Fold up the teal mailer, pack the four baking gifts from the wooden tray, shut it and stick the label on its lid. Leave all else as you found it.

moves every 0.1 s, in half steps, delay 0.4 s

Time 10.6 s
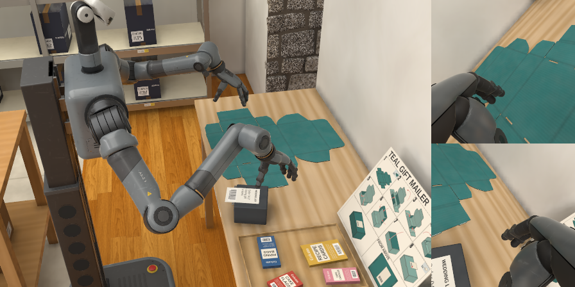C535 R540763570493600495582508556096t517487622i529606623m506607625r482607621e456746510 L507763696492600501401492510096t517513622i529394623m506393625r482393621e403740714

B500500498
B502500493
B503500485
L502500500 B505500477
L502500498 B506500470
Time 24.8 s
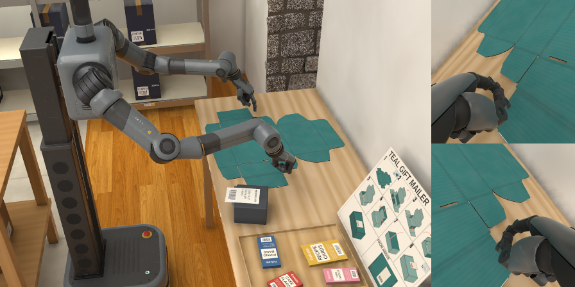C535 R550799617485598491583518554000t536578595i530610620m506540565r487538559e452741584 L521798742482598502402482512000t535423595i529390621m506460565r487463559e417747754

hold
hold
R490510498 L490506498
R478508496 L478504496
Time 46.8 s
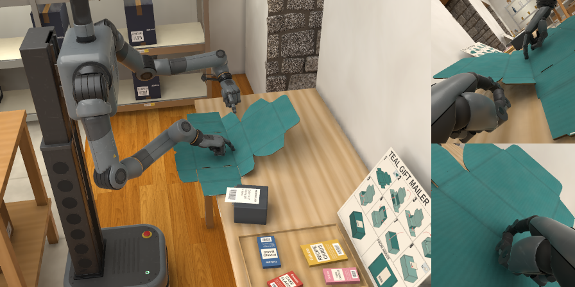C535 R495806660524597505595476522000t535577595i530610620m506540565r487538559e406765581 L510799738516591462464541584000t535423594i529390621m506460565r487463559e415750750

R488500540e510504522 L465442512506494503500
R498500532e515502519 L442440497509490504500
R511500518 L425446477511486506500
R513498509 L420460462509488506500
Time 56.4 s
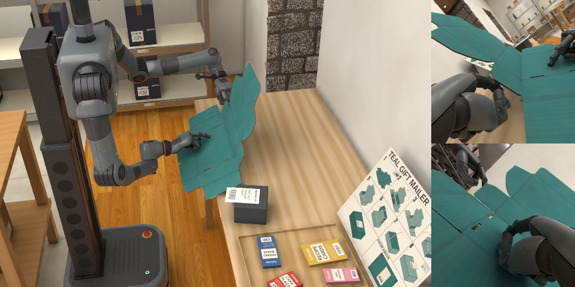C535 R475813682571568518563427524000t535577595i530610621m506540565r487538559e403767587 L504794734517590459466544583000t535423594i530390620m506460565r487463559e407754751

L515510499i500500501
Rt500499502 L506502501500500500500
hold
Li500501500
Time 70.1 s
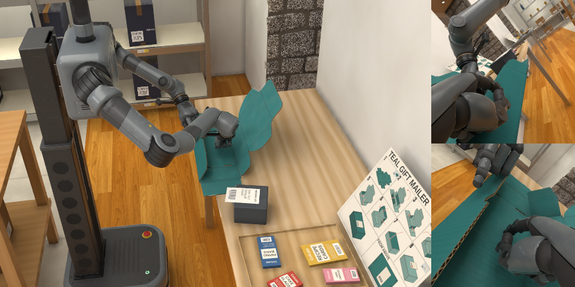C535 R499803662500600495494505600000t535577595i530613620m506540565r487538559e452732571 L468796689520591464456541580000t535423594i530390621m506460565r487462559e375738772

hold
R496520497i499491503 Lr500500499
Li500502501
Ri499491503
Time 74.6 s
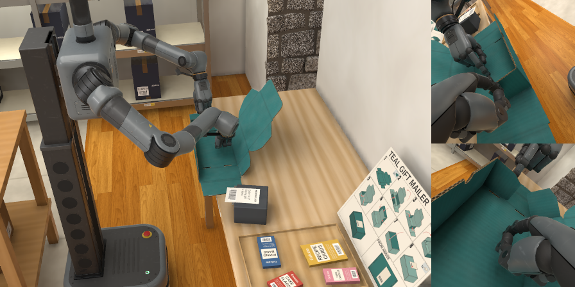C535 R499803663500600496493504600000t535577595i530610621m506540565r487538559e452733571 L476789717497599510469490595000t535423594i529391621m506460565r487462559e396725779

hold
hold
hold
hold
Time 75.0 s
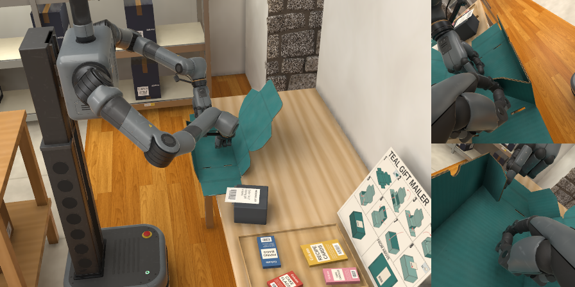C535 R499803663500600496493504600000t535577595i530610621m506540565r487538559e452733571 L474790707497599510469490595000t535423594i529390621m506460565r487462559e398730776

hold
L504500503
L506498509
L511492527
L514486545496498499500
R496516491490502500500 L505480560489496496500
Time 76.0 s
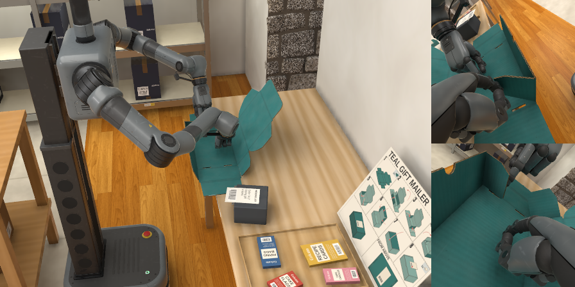C535 R499803663500600496493504600000t535577595i530610621m506540565r487538559e452733571 L475789711498600509468491594000t535423594i530389620m506460565r487462559e397728778

R480442486496536499500i501508498 L462522560468486484500
R480448488496538501500i501509497 L462524562468484486500
R478456488495538503500i501507498 L462526558468484486500
R478460488495538505500 L463530554470484484500
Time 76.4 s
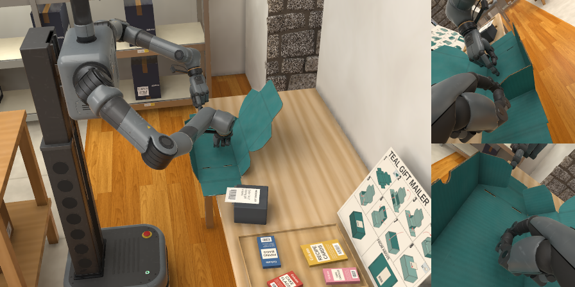C535 R497800660499600493507507599000t535577595i528600624m506540565r487538559e450732566 L472787725504600491462510592000t535423594i529390621m506460565r487462559e382719782

R478464488493536505500 L464536548473484483500
R478466490493536505500 L465542542473482483500
R477466492493536505500 L467546536473480481500
R477466492493536505500 L467548536475480481500
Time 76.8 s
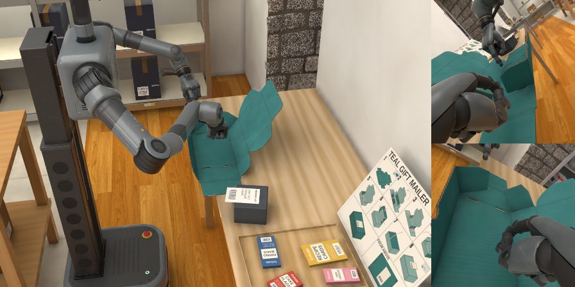C535 R492788657496599491534510593000t535577595i529609621m506540565r487538559e445730559 L465791737518593469454536581000t535423594i530390620m506460565r487462559e365722779

R479466494493536505500 L469546535477482481500
R485472495493530505500 L474542530479482484500
R490482498495520503500 L481534523482486486500
R494490499498510502500 L490520512489492492500
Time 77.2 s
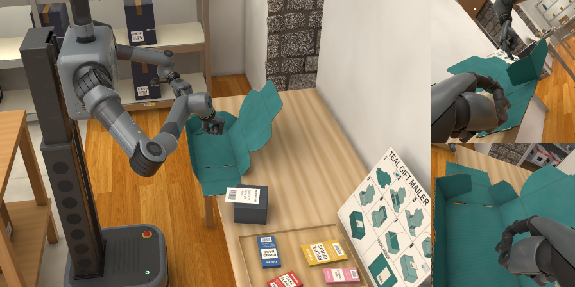C535 R487780655490599488558515580000t535577595i530610621m506540565r487538559e443730557 L458799746536582455451558565000t535423594i530390620m506460565r487462559e354735768

hold
hold
hold
hold
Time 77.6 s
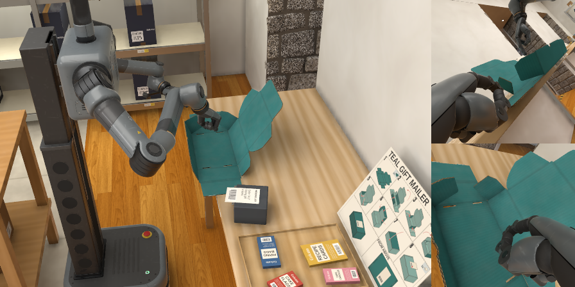C535 R483774654485598487574520564000t535577595i530610621m506540565r487538559e443731558 L453807753552568449452573548000t535423594i530390620m506460565r487462559e353745758

L500502500
Rt500499502m500500501
Rt499485515i500499501m500498511r500498505
Rt493456529i500497502m500511540r501499527
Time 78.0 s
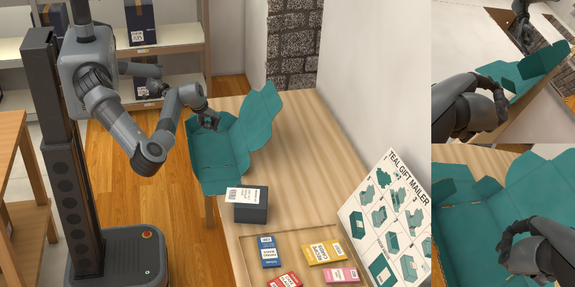C535 R483774653484598487575520563000t535577595i530610621m506540565r487538559e443731558 L453807753554567448452575546000t535423594i530390620m506460565r487462559e353746758

Rt487430527i500496502m500542555r499521554
Rt486434513m500565543r496557554
Rt488452498m500554518r495568531
Rt493475495r496541507
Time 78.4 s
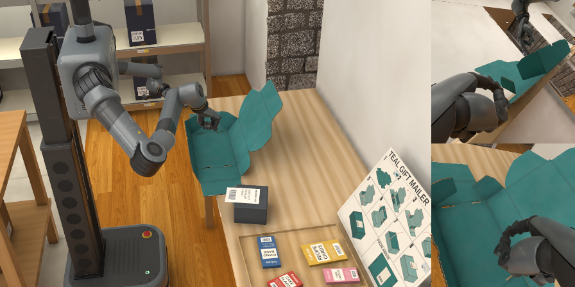C535 R483774653484598487575520563000t535568604i529610621m506538573r487536563e443731558 L453808753554567448452574546000t535423594i530390620m506460565r487462559e353746758

Rm500510499r498517498
Rr499509498
hold
hold
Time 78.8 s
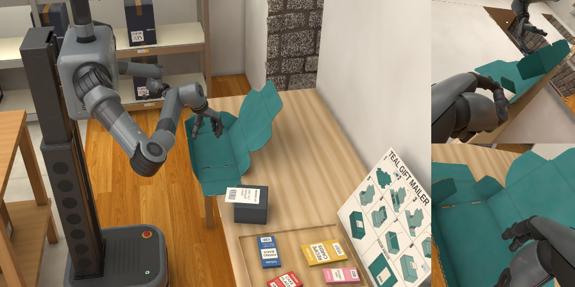C535 R483774653484598487575520563093t519495624i529606623m506601625r483595623e443731558 L453808753554567448452574546000t535423594i530390620m506460565r487462559e353746758

R493504503498508502500r500501500
R484508509497516506500
R475510514497524507500
R470514519496530509500
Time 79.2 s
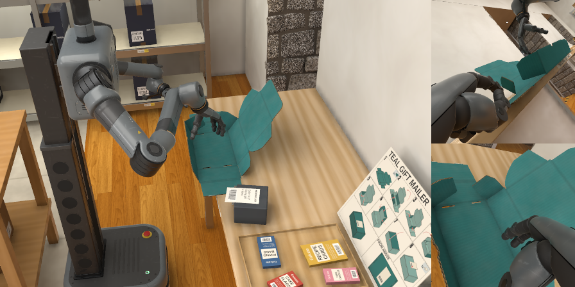C535 R483774653484598487575520563096t517487622i529606623m506607624r482607621e443731558 L453808753554567448452574546000t535423594i530390620m506460565r487462559e353746758

R468516520494534509500
R470516521494536509500i500499501
R474522517494534509500
R479534516496528509500t500501500i500498501m500499500r500498500
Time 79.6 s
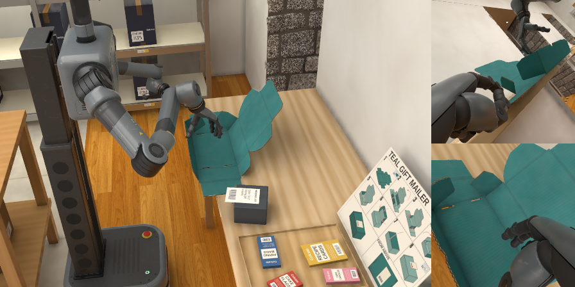C535 R479775655479597487582525552096t517487622i529606623m506607624r482607621e443734561 L453808753554567448452574546000t535423594i530390620m506460565r487462559e353746758

R490558512497518506500
R499584506500508502500
R504586503t500501500m500499500 L500502500
R506574501500500500500t500501501i500499500m500498500r500499500e489510504 L500508498496498497500e506502499
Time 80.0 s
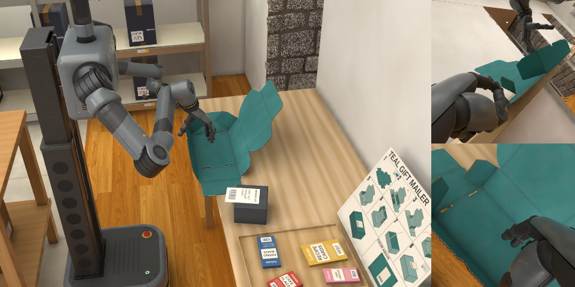C535 R472780660469595491590532528096t517487622i529606624m506607624r482607621e444740568 L453808753554567448452574546000t535423594i530390620m506460565r487462559e353746758

R504550501 L500526498492494490500
R500534498t499503501i500497500m500498500r500497500 L504548499487488485500
R498534498t500506502i500498501m500501501 L512566492487488485500
R502534498498500508500t500508503i500496501m500499502r500499500 L519574483488488488500
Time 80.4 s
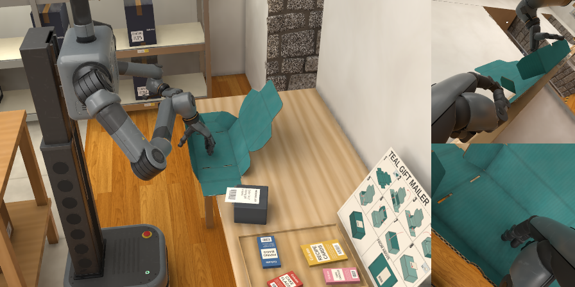C535 R472796661467594492591534523096t517489622i529604624m506605624r482605621e440746571 L453808753554567448452575546000t535423594i530390620m506460565r487462559e353746758

R503532496t500509502m500498501r500495500 L528554471493492493500
R503532496t500511502i500497500m500498500r501491500 L533526464
R501534496t500513502i500496500m500499500 L526508472
R499534496t501507502i500499500m500501500 L513502486
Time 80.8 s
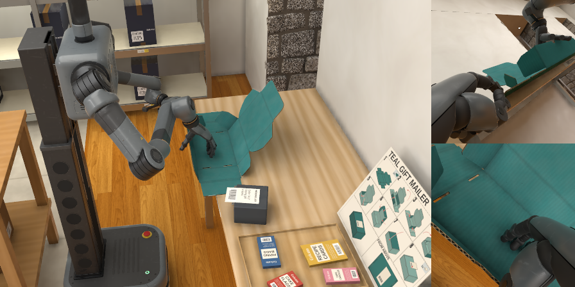C535 R474799662471596493593529523095t517489622i529601625m506598624r482602621e440746572 L454818752564556447457583536000t535423594i530390620m506460565r487462559e360753752

R499534496i500501500 L507502497
R499536496t500501499i500501500m500501500r500498500
R499536496
R499536496
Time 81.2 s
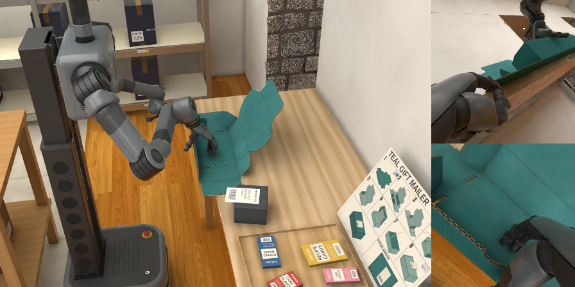C535 R475799662472596494593529523077t516501625i528594625m506594624r483594621e440746572 L459823745567553448459585533000t535423594i530390620m506460565r487462559e367759747

R499536496t500503500i500502500m500499501r500497500
Rt500505500i500501499m500498500
R495536493t500507500i500501499m500498500r500497500
Rt500508500i500500499m500498500r500497500
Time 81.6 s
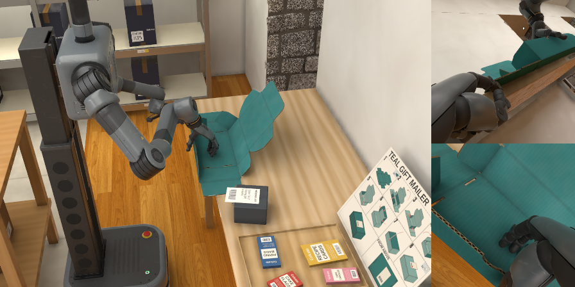C535 R477799663473596494593528523073t517502625i527590626m506593624r483592621e440746572 L459823745567553448458585533000t535423594i530390620m506460565r487462559e367759747

Rt500508500i500499501m500497501r500497500
Ri500499501
Rt500504500i500500501m500498501
Rt500501500i500501500
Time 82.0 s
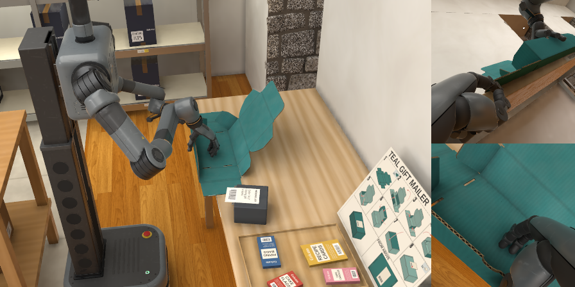C535 R477799663473596494593528523067t517505624i527588625m506590624r484588621e441746573 L459823745567553448458585533000t535423594i530390620m506460565r487462559e367759747

Rt500499500i500503500m500501500
Rt500498500 L506502499
Rt500498500i500504500m500502500
Rt500498500
Ri500505500
hold
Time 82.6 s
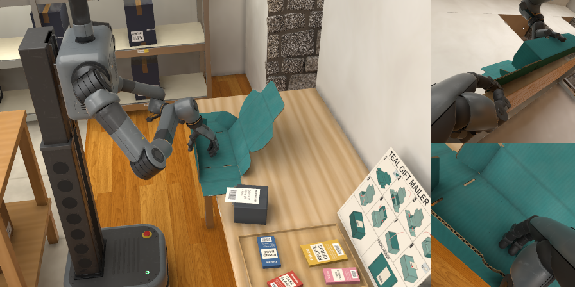C535 R477799663473596494593528523066t517505624i527587625m506588624r484586621e440746573 L459823745567553448458585533000t535423594i530390620m506460565r487462559e367759747

Rt500503501i500503501
R493532493t500507501i500501501m500500501
R495532493t500510501i500499501
R497532493
Rt500508500
R499532494
R501530494
hold
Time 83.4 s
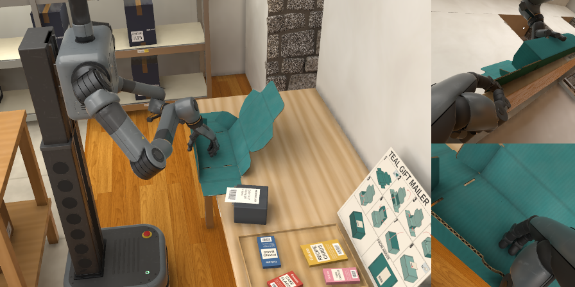C535 R477799663473596494593528523067t517504624i527587625m506588624r484586621e441746573 L460823745567553448458585533000t535423594i530390620m506460565r487462559e367759747

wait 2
R499530494
R497530493 L506504499
R495530493t499505500 L510500492e498498502
R493530493t499502500i500501500r500501500 L516496481e492498498
Rt499499500r500502500 L515490462e480502490
L515486444e471502482
L514482438e467500479
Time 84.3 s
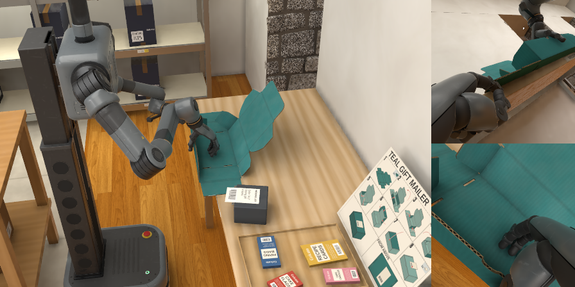C535 R478799663473596494593528523064t518506624i527587625m506587624r484586621e441746573 L460823745567553448458585533000t535423594i530390620m506460565r487462559e367759747

Ri500502501m500502501 L514478439e470498486
R493530493t500504501 L513464454503506505500e469488504
L514446468508514510500
R495532493t499508501 L517434477511518514500
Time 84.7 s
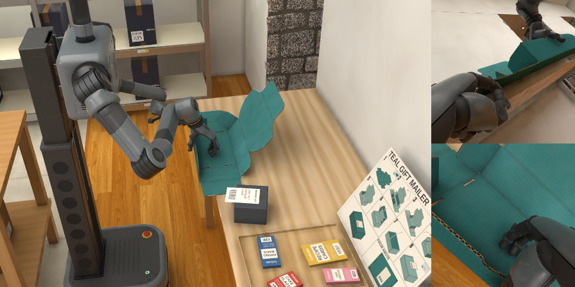C535 R478799663473596494593528523067t517503623i527587624m506587624r484588621e441746573 L462821737567553448458585533000t535423594i530390621m506460565r487462559e363759745

Rt499508501i500496500m500499500r500495500 L518428479513520515500
Rt500511501i499491501m500497500 L517428487510516510500i501494498
Rt501511501i499491501m500498500 L512430500507512507500i501493498e493456549
Rt500507500i500495501r500498500 L506434509503506505500e492460541
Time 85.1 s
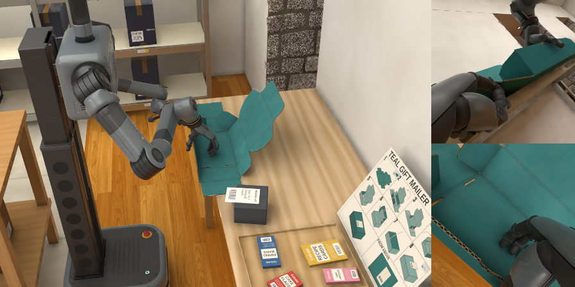C535 R477799663474596494594527523075t517499623i528590625m506589624r484588621e440746572 L464813728563557447457582537000t535423594i529395622m506460565r487462559e357756746

Rt500503500i500496500m500501500 L501440515i501494498
Rt500499500i500497500 L502460513500500500500
Rt500498500m500502500 L504480509
Rt500498500i500498501 L503494505
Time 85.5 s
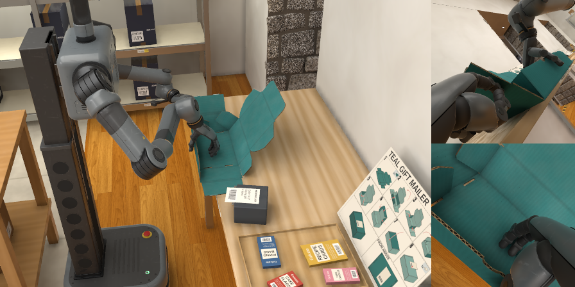C535 R478799663473596494593528523064t517506624i527588624m506586624r484584621e441746573 L466798725551566445455575549000t535423594i529391621m506460565r487462559e354747757

Rt500499500 Li500499499
Rt500499500
Rt500499500 Li500500499
Ri500499501 Li500501501
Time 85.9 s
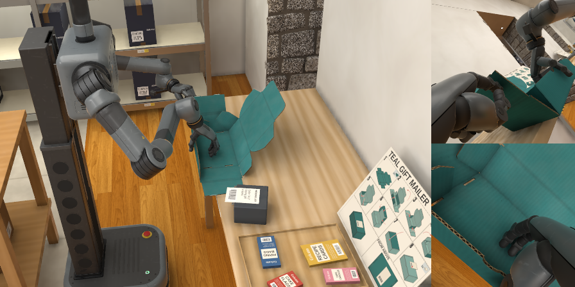C535 R478800663472596494593528523064t517506624i527588624m506586624r484583621e441746573 L465788727550567445455574549000t535423594i530387620m506460565r487462559e352742761

Lt500506508i500502501m500501504r500501501
Lt497527523i500504502m500499522r501503514
Lt490564530i499505503m500473551r500490545
Lt486573520i499505503m500440552r497452559
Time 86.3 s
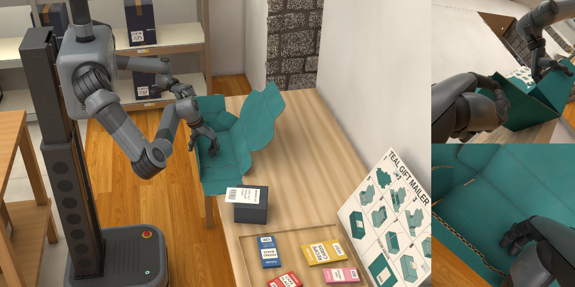C535 R478799663472596494593528523066t517504624i527588624m506586624r484583621e441746573 L465788728550567445455575549000t535423594i530387619m506460565r487462559e351742761

Lt486556505i500503501r495436544
Lt490532496m500465508r495444515
Lt495516496m500482500
Lr499488497
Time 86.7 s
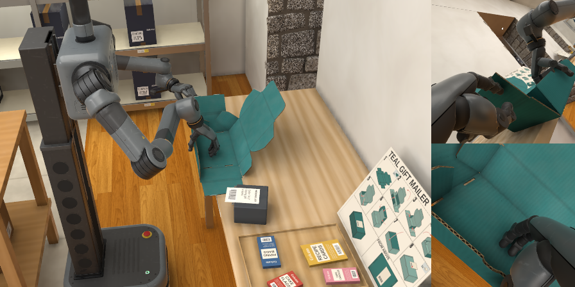C535 R478799663472596494593528523067t517504624i527588624m506586624r484583621e441746573 L465788728550567445455575549010t532451618i529391622m506458593r488466579e351742761

Li501495498
Li501494498
Rm500503500 Li501493498r500499500
L505498497500502500500t500499501i500496499m500501500r500501500
